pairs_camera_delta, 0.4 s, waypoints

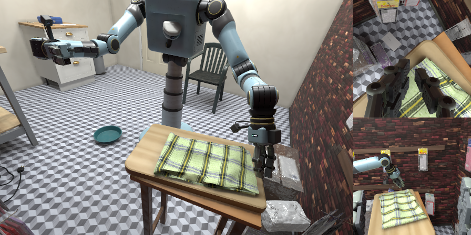R -299 -203 528, 87 24 -42, -49 45 -75, 104. L 255 170 500, 3 100 7, -85 6 -53, 8. Camera 1174, 7 -84 -54

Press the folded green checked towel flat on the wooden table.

L: position x=+16 y=-39 z=+55 rotation rx=+11.0 ry=-22.6 rz=-12.7 grip=+9
